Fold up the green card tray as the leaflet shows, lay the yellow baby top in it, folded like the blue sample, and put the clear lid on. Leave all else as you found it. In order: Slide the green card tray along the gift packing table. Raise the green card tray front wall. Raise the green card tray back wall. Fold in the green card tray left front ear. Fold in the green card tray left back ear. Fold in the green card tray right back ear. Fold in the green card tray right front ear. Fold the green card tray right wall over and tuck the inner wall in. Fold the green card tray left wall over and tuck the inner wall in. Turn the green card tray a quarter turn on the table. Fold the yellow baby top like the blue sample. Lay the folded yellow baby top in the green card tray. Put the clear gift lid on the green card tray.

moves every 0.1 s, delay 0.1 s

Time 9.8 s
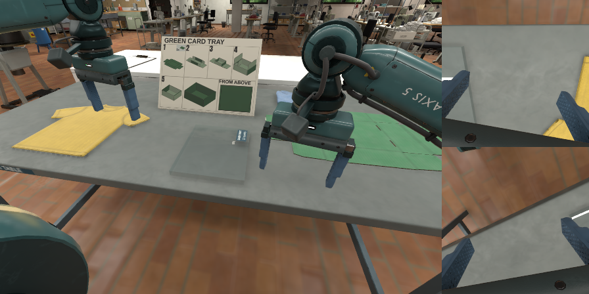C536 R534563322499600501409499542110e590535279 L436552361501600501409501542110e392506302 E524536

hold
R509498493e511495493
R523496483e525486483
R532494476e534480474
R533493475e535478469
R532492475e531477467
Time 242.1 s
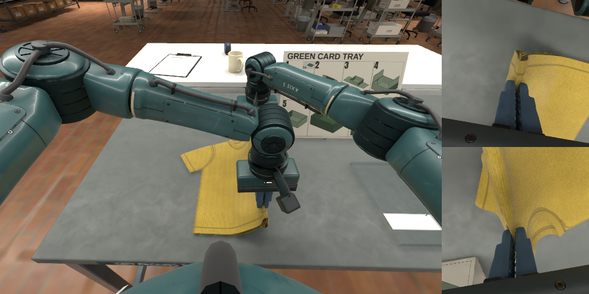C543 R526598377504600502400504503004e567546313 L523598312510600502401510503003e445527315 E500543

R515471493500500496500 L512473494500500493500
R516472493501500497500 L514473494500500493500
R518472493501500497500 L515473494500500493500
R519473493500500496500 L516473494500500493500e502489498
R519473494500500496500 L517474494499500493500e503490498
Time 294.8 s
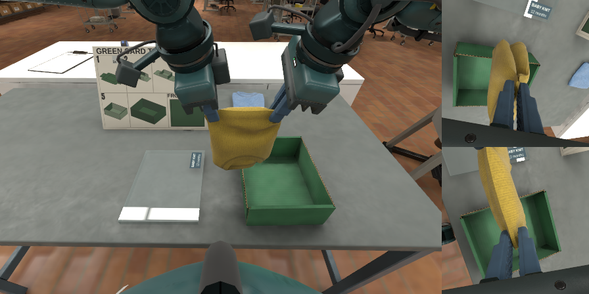C543 R527551331481593532507468595009e607515291 L497552330521593530493470595006e413495298 E500543

R532500493497498499500 L532500493498500500500e531495507
R531501493497499499500 L532500492497500500500e531497507
R531501494497499500500 L531501492497501500500e530499506
R529502494497499500500 L529503493497501500500e527501505
R526504494497500499500 L526504494497501499500e524503505
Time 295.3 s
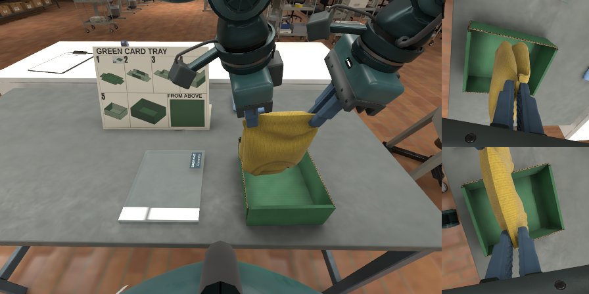C543 R544551327480594527504473596009e618520279 L514552326521594526494475597006e430493301 E500543

R521506494497500499500 L521506494497500499500
R517509495497499500500 L516509495498500499500
R511513496498499500500 L511513496498501500500
R506515498498499500500 L507515498498501500500
R502517499497499499500 L502517499498500500500
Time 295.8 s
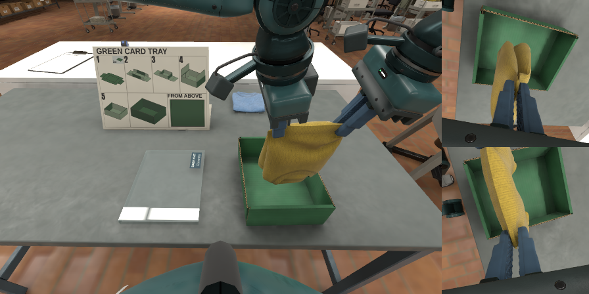C543 R555556324480596522503478598009e624525271 L525557323521596520495480598006e440496304 E500543

R500518499 L499519499497500500500
R498519498498500500500 L499519499
R499518498498500500500 L499519498498501500500
R500519497498499500500 L499519497498501500500e501506503
R499519496 L500519496
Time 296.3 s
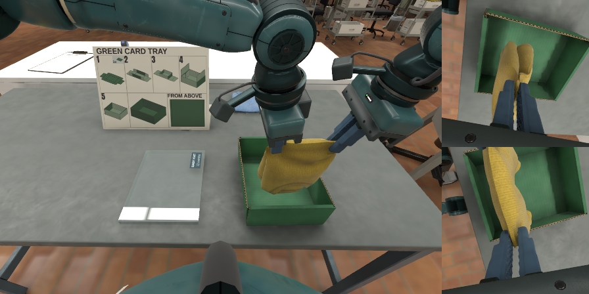C543 R555565324481597518503482598009e624528271 L525566322522596517495484599006e441500307 E500543

R500519495499500500500 L500519496499500500500
R501518495498500500500e502501496 L500519496498500500500
R501515496e501500497 L500515496
R501510498e501502498 L501511497
R501505498e501502498
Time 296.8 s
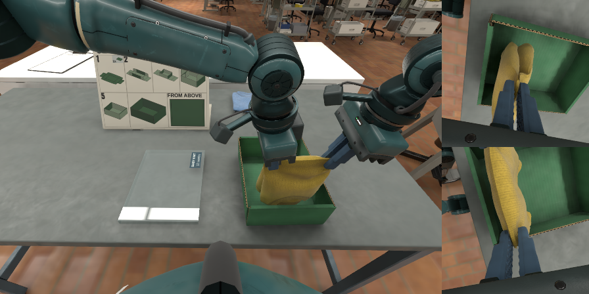C543 R555574321480597515502485599009e625530269 L525576320522597514496487599006e442504308 E500543

R500502499e500502500
hold
hold
L500500500
hold
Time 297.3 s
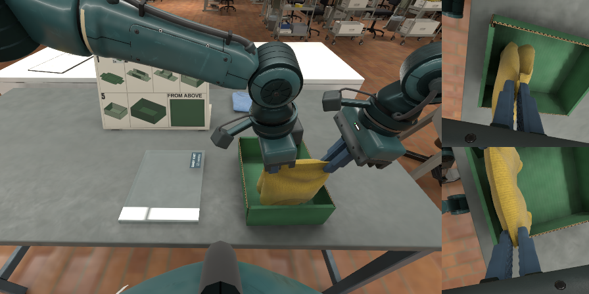C543 R555576321480597515502485599009e625531269 L525577320522597514496487599006e442504309 E500543

hold
hold
hold
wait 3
R500505497 L499506497
R501511495 L499511495
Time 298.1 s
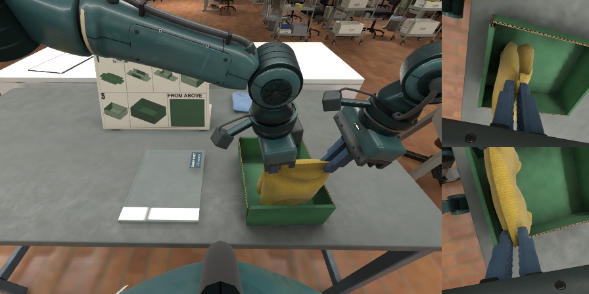C543 R555577321480597515502485599009e625531269 L525578320522597514496487599006e442504309 E500543

R501515497 L500515497
R500516500 L500516501
R499516506 L499516507499500500500
R499516512 L499515513e502509504
R500516517499499500500 L499516517499501500500e502510504
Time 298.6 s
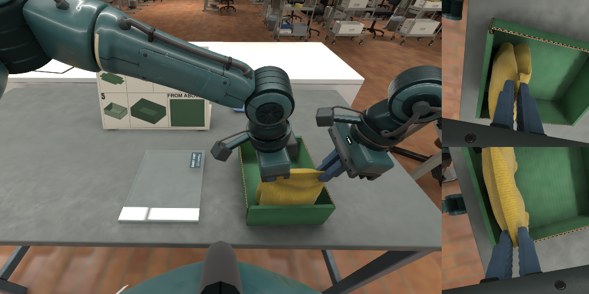C543 R555584321480597515502485599009e626533269 L524585321522597513496487599006e443508310 E500543

R500516519498499500500 L500516518499501500500
R500515521 L500517520499500500500
R500515521 L500517521
R500517522499500500500 L499517521499500500500
R500518521498500500500 L498517521498500499500
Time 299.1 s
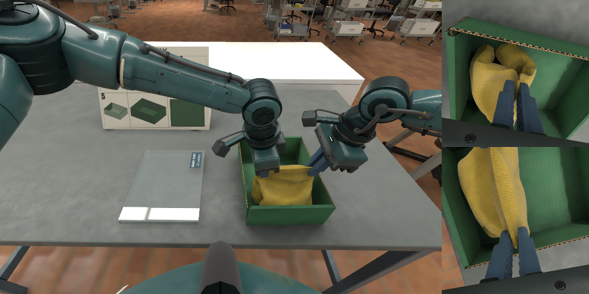C543 R555593332480597513501487599009e622535276 L525594331522597512497489599006e444515313 E500543

R499516520 L498517521
R499514518 L499514518500500500500
R500508511 L500508511
hold
hold
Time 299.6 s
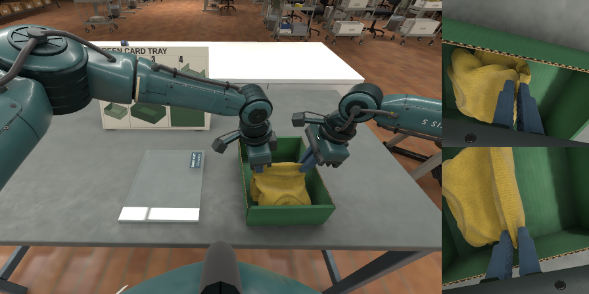C543 R555600341480597511501489599009e618538282 L524601340522597510497490599006e445523315 E500543

hold
hold
R500500500
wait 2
R500504505 L500502504
R499507511e495500507 L499505509
R499510515e492501510 L500510515
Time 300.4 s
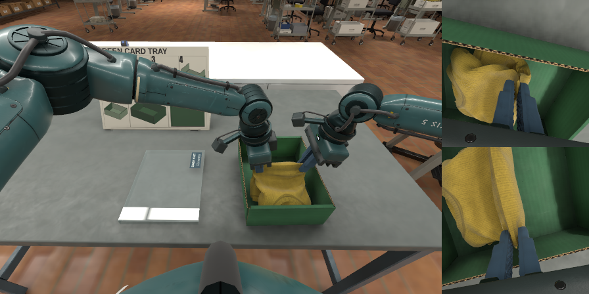C543 R555601342480597511501489599009e617538284 L524601341522597510497490599006e445524315 E500543

R500512518e491504511 L500513519
R499514520499499500500e488505514 L501514520499500500500
R499515520498499500500 L500514521498500500500
R498514520498500500500 L500513520498500500500
R499514519498500500500 L499512518498501500500
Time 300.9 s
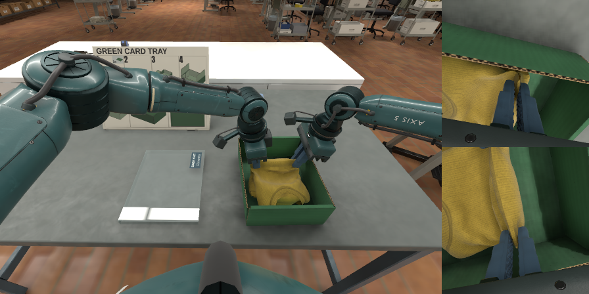C543 R554608352480598509501491600009e610541291 L524608351522597508497493600006e450533316 E500543

R499512517498499500500 L499511516498501500500
R500510513 L499510513
R500507508499500500500 L500507508499500500500
R500505504 L500505504
L500503502
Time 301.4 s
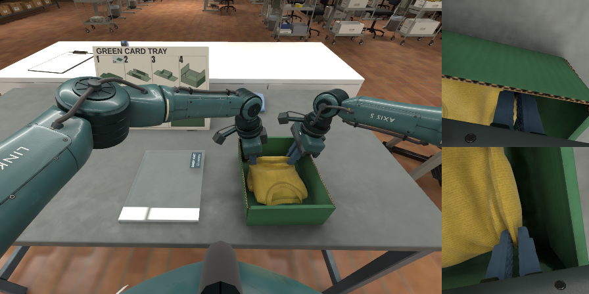C543 R554613359480598506500494600009e606544295 L524613358522597505498496600006e453539315 E500543

R500501501
hold
hold
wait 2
R500500499501500500515 L500501500501500500514e498495499
R500499500502500500511 L500501500502499500500
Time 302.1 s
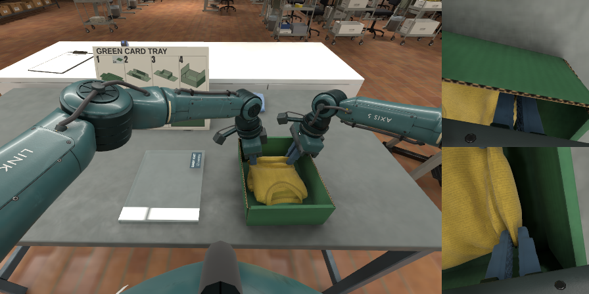C543 R554614360480598506500494600009e605544296 L524614358522597505498496600006e454540315 E500543

R500499501503501500500 L500500501503499500500
R500499501504501500500 L500500502504499500500
R500500503506501500500 L500500503506499500500
R500500505506501500500 L500500504506499500500
R500500505505501500500 L500500506505499500500
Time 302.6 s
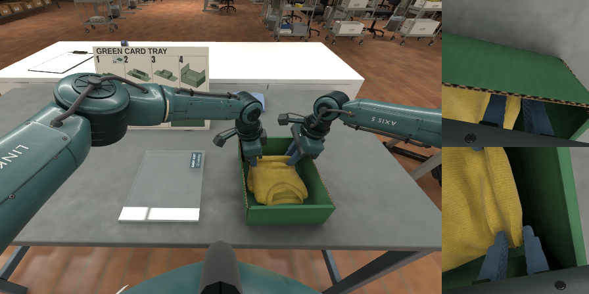C543 R554613360480597514502486599020e607544294 L524614359522597513496488599020e453537315 E500543

R500498505503501500500 L500498506
R500492503 L500492504501500500500
R500485502 L500486502
R501480499 L501480499
R501478497499499500500 L501477498499500500500
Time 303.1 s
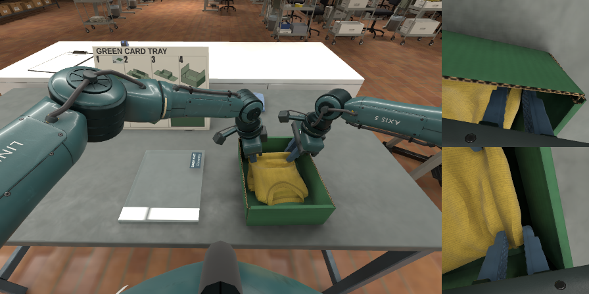C543 R554609362480596518503483598020e608542293 L524610361522596517496484599020e452534315 E500543

R500485498 L500484499498500500500
R499495499499500500500
hold
R500500501
hold
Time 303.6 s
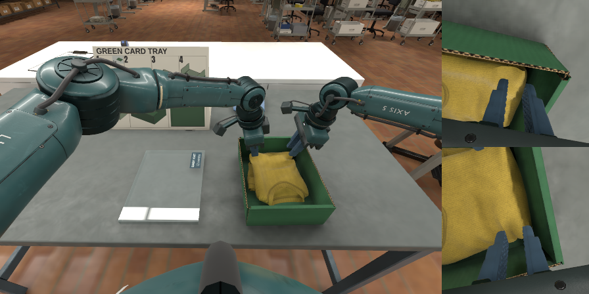C543 R554604361480597516502484599020e609540293 L524605361522596515496486599020e451532315 E500543

R500499500 L500499500
R500495499 L500496499
R500489498499500500500 L500490497499500500500e499490499
R500483495498500500500 L500484494498501500500
R500480492497499500500 L500479491498501500500
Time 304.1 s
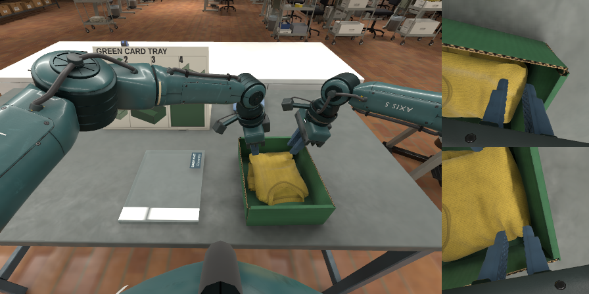C543 R554600360480597515502485599020e609539293 L524601359522597514496487599020e451529315 E500543

R499480490497499500500 L499479489497500501500
R499481487497499499500 L499480486496501501500
R499482484496499499500 L498483483496501502500
R499484482496499499500 L498484483496501502500
R500488485496500499500 L498488486497501501500
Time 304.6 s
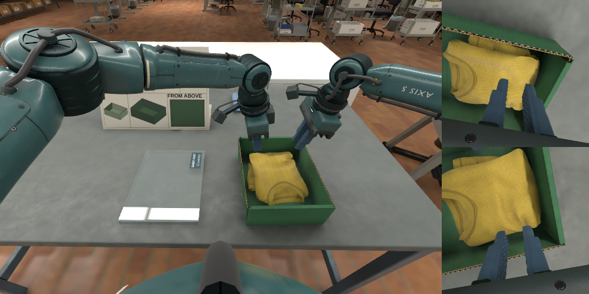C543 R554590353481598509500491600020e611534291 L523590352520598507498493600020e448523315 E500543

R500492489497500499500 L498492489497500501500
R500496494 L499496494
Re500496500
hold
hold
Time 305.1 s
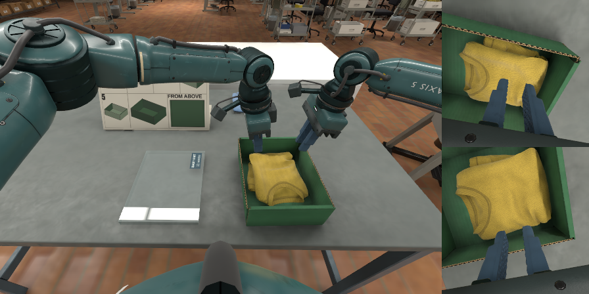C543 R554588350482598506500494600020e612534290 L523589349519598505498496600020e447522314 E500543

hold
hold
R504501498499500500540e502505498 L500504498500500501500
R510502496499500499540 L499510495499500502500
R517503494498500498540 L497516492498501504500
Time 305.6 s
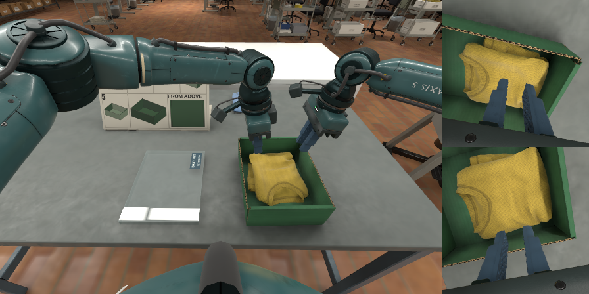C543 R556588349483598505500495600029e613534289 L523590348517598504498496600020e448522314 E500543

R522503492497499498540 L496520490497501505500
R523505491497499498540 L496523489497500505500
R521507491498500498533 L497523490498500505500
R519510490 L497522491498500504500
R519511490499500499500 L498523492
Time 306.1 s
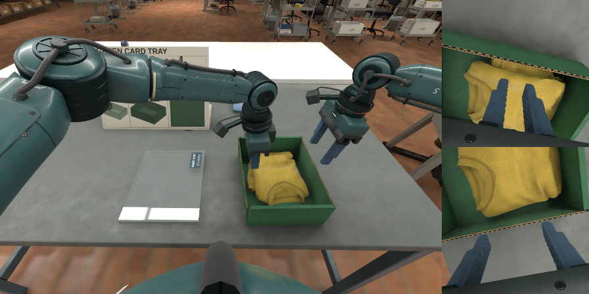C543 R566590345486599501499498600070e617535284 L521601343509600500499500600020e450526315 E500543

R515510492 L499523493500500501500
R509507495500500499500 L500522494500500501500e504508500
R504504497 L500518497500500501500e506507500
L500513498500500501500e505506500
L499507499
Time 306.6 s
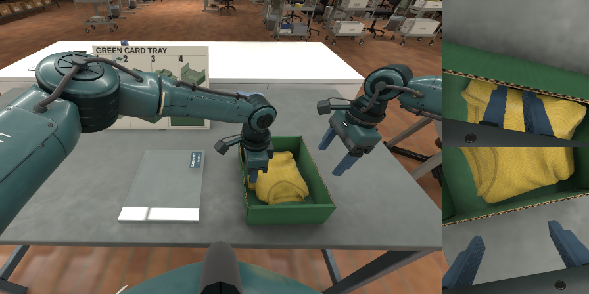C543 R571593341487599501499499600080e620536279 L520611340507600499499501600020e452531315 E500543

hold
L500500500
hold
L500501500
L500506500
L500512501
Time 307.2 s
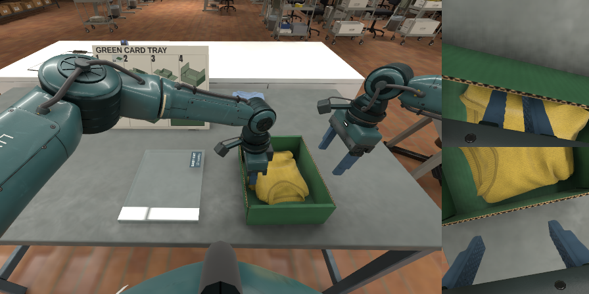C543 R571593341487599501499499600080e620536279 L520613340507600499499501600020e452532315 E500543

L501513500
L501510499
L501506497
L501503494
L501501491
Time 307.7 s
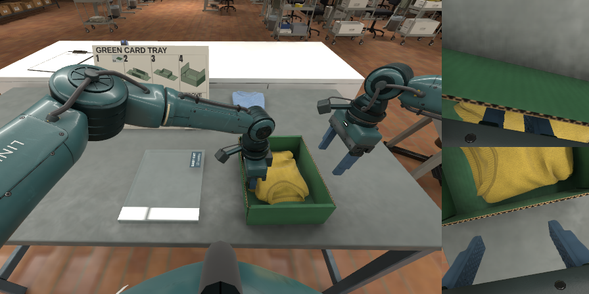C543 R571593341487599501499499600080e620536279 L521617339507600500499501600020e453535315 E500543

L501501490
L500502490
L500502489
L500501491
L500499493e502495500
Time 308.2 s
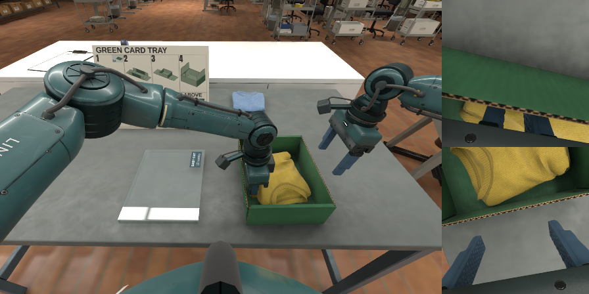C543 R571593341487599501499499600080e620536279 L521617334507600500499500600020e452533315 E500543

L499494495
L499487497
L499478501
L499474502
L499482502
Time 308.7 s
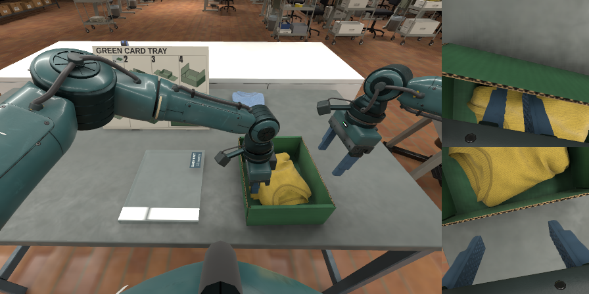C543 R571594341487599501499499600080e620536279 L521609333507600500499501600020e450528315 E500543

hold
hold
hold
L501500504
L503500510501500499500
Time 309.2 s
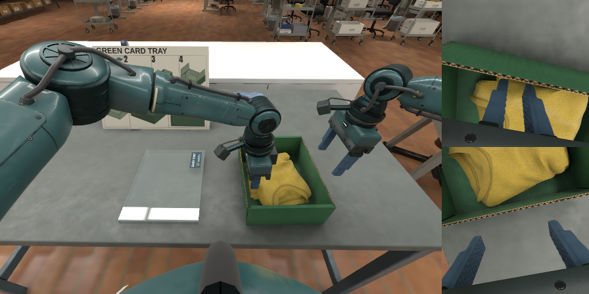C543 R571594341487599501499499600080e620536279 L520608333507600499499501600020e450528315 E500543

L505501515503500499500
L506501519503500499500e508503499
L507501521503500499500e509502498
L506501521503500498500
L505501517503500498500
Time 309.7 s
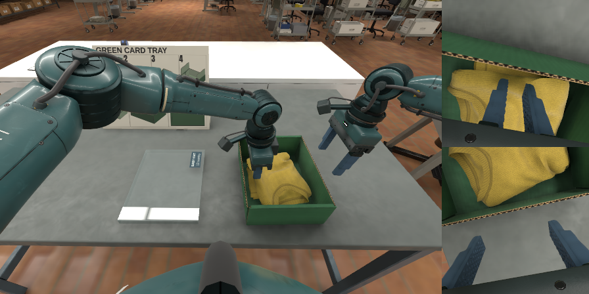C543 R571593341487599501499499600080e620536279 L524608343509600504499496600020e453529315 E500543

L503500512
L502500506
L501500502501500500500
hold
hold
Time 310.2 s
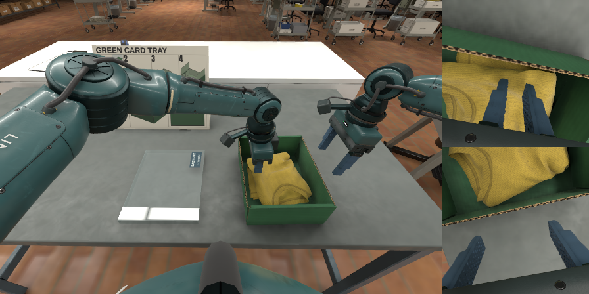C543 R571593341487599501499499600080e620536279 L525608347510599506499494600020e455531314 E500543

L499507500
L499514500
L499516501
L500512502
L500507504
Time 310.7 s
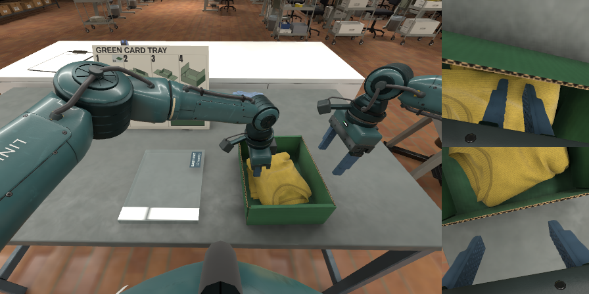C543 R571593341487599501499499600080e620536279 L525613347510599506499494600020e456534315 E500543

L499503506
L499501509
L499500510
L500500509
L500499509
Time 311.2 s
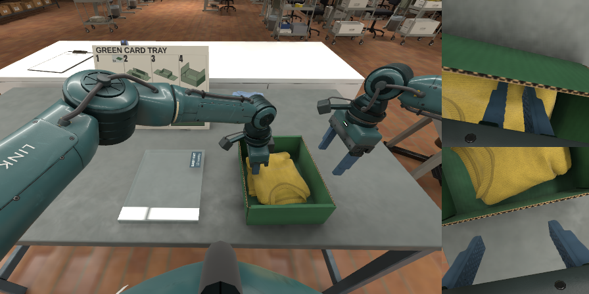C543 R571593341487599501499499600080e620536279 L524614351510599506499494600020e457536314 E500543

L500499507
L500498506
L500492504
L499486501e498489500
Re499496500 L497480497e494482501
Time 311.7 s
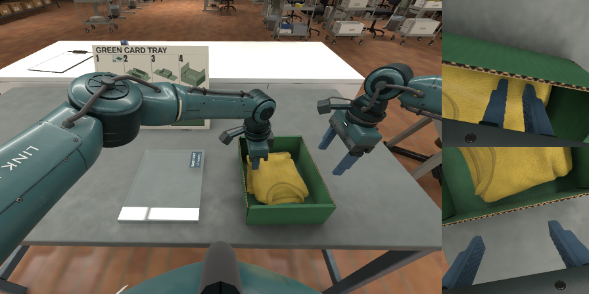C543 R571593341487599501499499600080e620536279 L524612354510599506499494600020e458537314 E500543

L495478493
L496485495
L499495498
hold
hold
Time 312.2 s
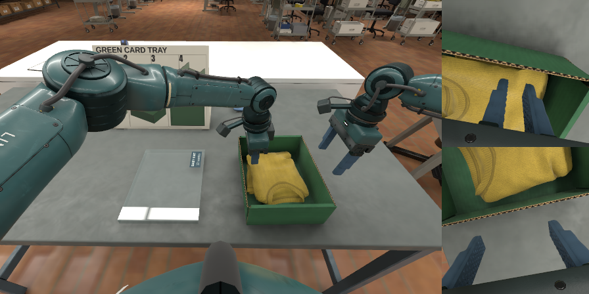C543 R571593341487599501499499600080e620535279 L523605352510599507499494600020e455530314 E500543

L501501492499500500500
L503502482498500501500
L505502473498500501500
L507503466498500501500
L507504463497500501500e502492499
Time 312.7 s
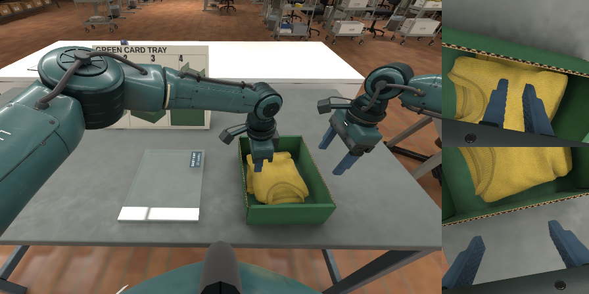C543 R571593341487599501499499600080e620535279 L525605342509600504499496600020e454528314 E500543

L507504463497500502500
L507507466497500502500
L506511470497500501500
L505514480
L503517489
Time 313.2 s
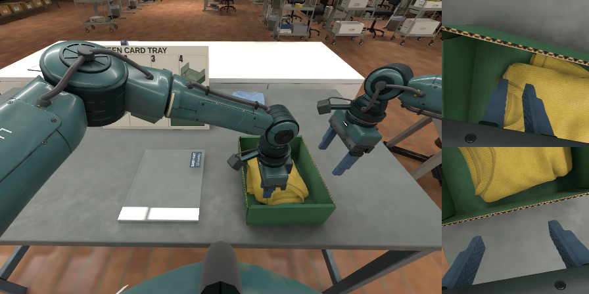C543 R571593341487599501499499600080e620535279 L528610325507600499498501600020e457528314 E500543

L502518496
L500517499
L498511500e501503500
L495505501
L493501501
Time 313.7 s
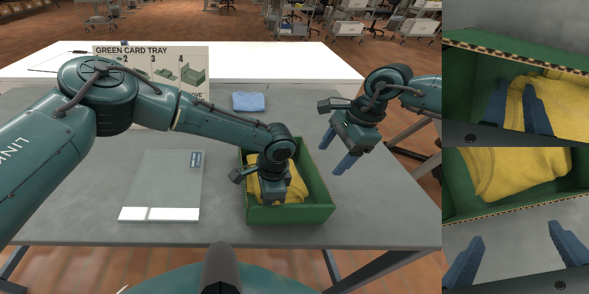C543 R571593341487599501499499600080e620535279 L527617324507600499499501600020e458532314 E500543

L491501502
L490500502
L490499501
L492500500
L495499500
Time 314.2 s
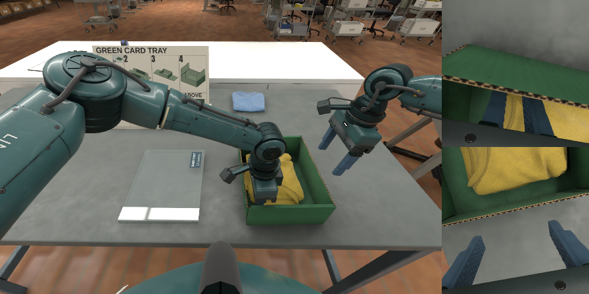C543 R571593341487599501499499600080e620535279 L523617325507600499499501600020e453531315 E500543

L497493500
L499484501
L500474504
L499469506e496482498
L499478505
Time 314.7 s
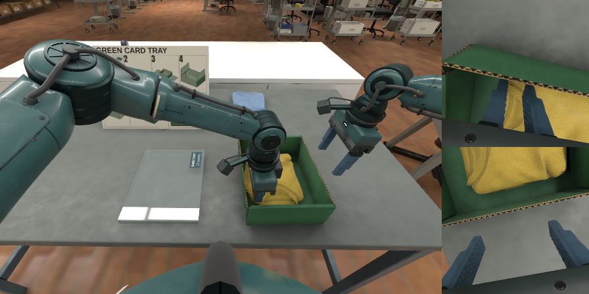C543 R571593341487599501499499600080e620535279 L522607326507600499498501600020e451525315 E500543

L500492502
hold
hold
L499496504500500500540
L498490509500500500540
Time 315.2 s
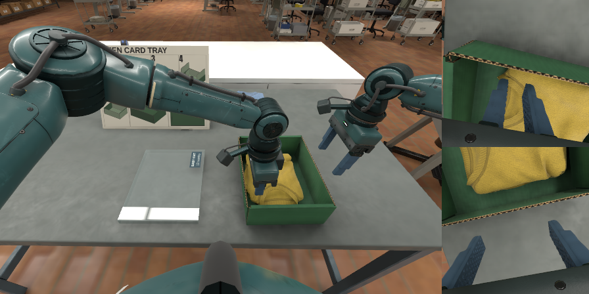C543 R571593341487599501499499600080e620535279 L522605327507600499499501600020e450524314 E500543

L498484514500500499540
L497481516500500499540
L494480517500500499540
L491482516500500499534
L485488513500500497500
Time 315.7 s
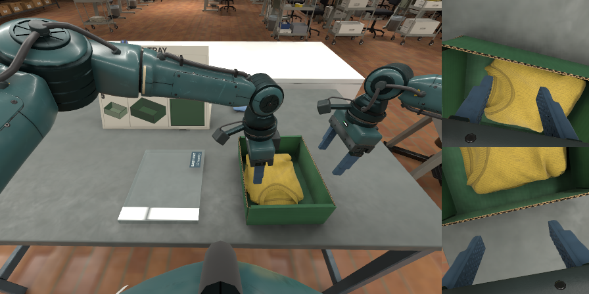C543 R571593341487599501499499600080e620535279 L520596335508600499499501600060e448522314 E500543

R500501500 L479493509500500496500e474495500
R499505500 L476498508500500496500e472496499
R498511500 L478503507500500496500
R498514500 L486513504
R498513500 L493520502
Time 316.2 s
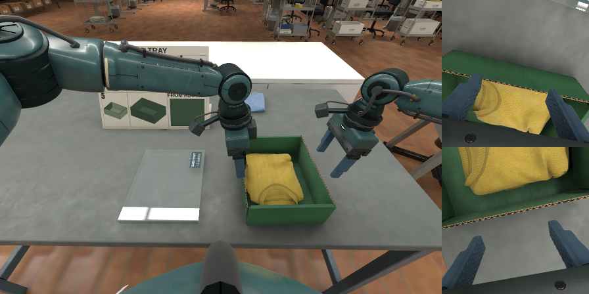C543 R571597341487599501499499600080e620536280 L509596340515599499499501600081e434522314 E500543

R498512500 L498520500
R498512500 L499516501
R498508500 L500509500
L500503500
hold
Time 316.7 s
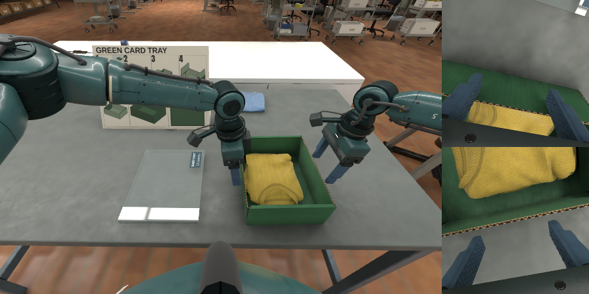C543 R570602341487599501499499600080e619538280 L508603340515599499499501600081e434525315 E500543

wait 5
R497499500 L503500500
R494499500 L505500500
R494499500 L506500500
R495500500 L506500500
R497500500 L505500500
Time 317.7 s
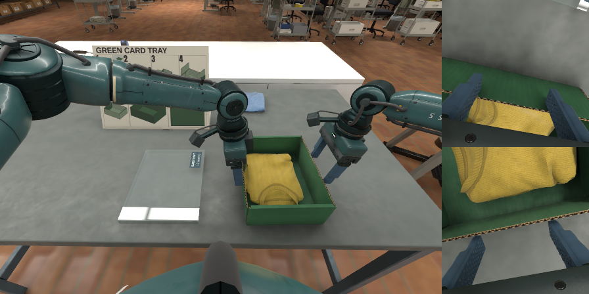C543 R568602341487599501499499600080e619538281 L510602340515599499499501600081e436526315 E500543

R498500500 L504500500
R497500500500500500500 L504499500
R496500500 L504499500
hold
L503500500
